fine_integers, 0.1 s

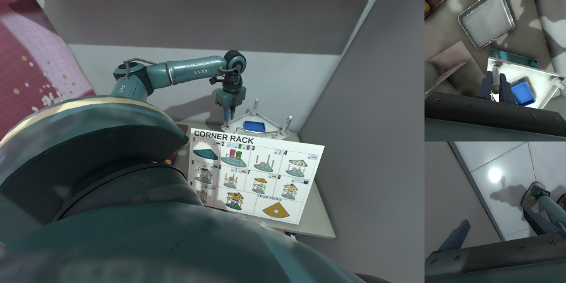R 32 -377 443, 1 -3 -100, -53 85 -3, 110. L 438 404 1025, 0 0 -100, 100 -1 0, 15. Base. Head 52 46. Camera 79 63 1385, 43 55 -72, 78 -62 0
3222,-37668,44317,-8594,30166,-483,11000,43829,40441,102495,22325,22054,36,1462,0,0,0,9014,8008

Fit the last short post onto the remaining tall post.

3220,-37672,44317,-8595,30167,-483,11000,43829,40442,102195,22329,22046,33,0,8,1,-1,9011,8008
